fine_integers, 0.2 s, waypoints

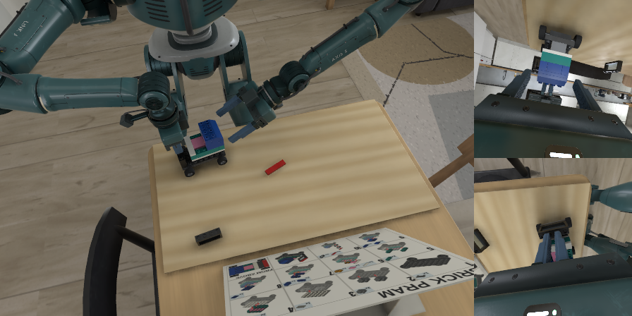R 350 -87 107, 0 0 -100, -98 -19 0, 9. L 321 52 123, 17 -87 -47, 98 19 0, 84. Base. Camera 793 21 752, -50 5 -86, 18 98 -4
35019,-8739,10657,-24251,19940,48,931,32090,5231,12319,13789,16743,-8268,8366,0,0,0

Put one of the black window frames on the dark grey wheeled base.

35049,-8748,10631,-24252,19941,50,965,32516,3120,11219,13773,16741,-8262,8366,16,-5,2
